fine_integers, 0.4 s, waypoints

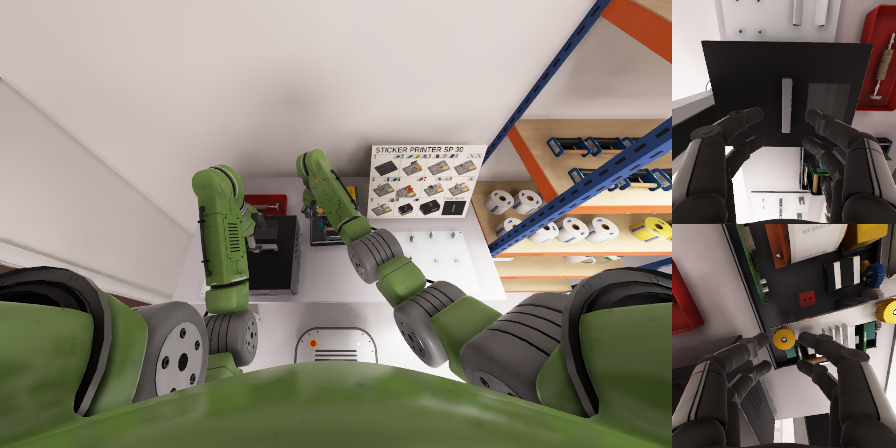R 551 65 114, -1 0 -100, -18 -98 1, 32, tips 18 -24 146, 18 24 147, -18 23 147, -18 -24 147. L 409 253 202, 0 0 -100, 100 0 0, 46, tips 18 31 147, 18 -31 147, -18 -31 146, -18 31 147. Base. Head 0 60. Camera 100 2 827, 50 0 -87, 0 -100 0
55124,6498,11363,31239,-2775,-80,3194,1842,-2389,14642,1842,2405,14675,-1842,2346,14664,-1842,-2353,14655,40861,25306,20187,22154,22251,19,4602,1847,3097,14660,1842,-3105,14665,-1842,-3125,14644,-1842,3123,14659,0,0,0,16,10478

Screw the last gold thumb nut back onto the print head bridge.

55057,6149,11299,31438,-47,-92,3108,1843,-2452,14637,1842,2513,14716,-1842,2356,14659,-1842,-2286,14649,40868,25316,20185,22158,22254,31,4635,1848,3029,14650,1842,-3060,14602,-1842,-3159,14636,-1842,3156,14651,-39,-3,0,11,10476
